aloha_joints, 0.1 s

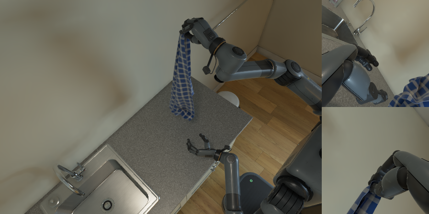R joints 113 24 -58 60 13 -69 68, 709 65 1680, 88 -5 -47, 47 -4 88, 0, tips 14 39 124, 24 48 124, 6 51 126, -13 48 121. L joints -2 43 -31 133 136 68 -18, 537 180 1091, 93 -34 -9, -34 -94 1, 60, tips 17 -9 123, 27 -84 125, 6 -85 124, -16 -85 121. Torso joints 782. Camera 250 567 2276, 42 -30 -86, -71 -70 -11
[-0.036, 0.755, -0.548, 2.325, 2.371, 1.186, -0.320, 0.62, 0.017, -0.009, 0.123, 0.027, -0.084, 0.125, 0.006, -0.085, 0.124, -0.016, -0.085, 0.121, 1.966, 0.413, -1.016, 1.048, 0.235, -1.197, 1.181, 0.00, 0.014, 0.039, 0.124, 0.024, 0.048, 0.124, 0.006, 0.051, 0.126, -0.013, 0.048, 0.121, 0.782]

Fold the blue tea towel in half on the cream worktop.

[-0.037, 0.755, -0.548, 2.326, 2.371, 1.186, -0.320, 0.63, 0.017, -0.008, 0.123, 0.027, -0.085, 0.125, 0.006, -0.086, 0.124, -0.016, -0.086, 0.121, 1.965, 0.413, -1.016, 1.048, 0.235, -1.198, 1.182, 0.00, 0.022, 0.074, 0.107, 0.022, 0.028, 0.114, 0.006, 0.038, 0.119, -0.012, 0.048, 0.121, 0.782]
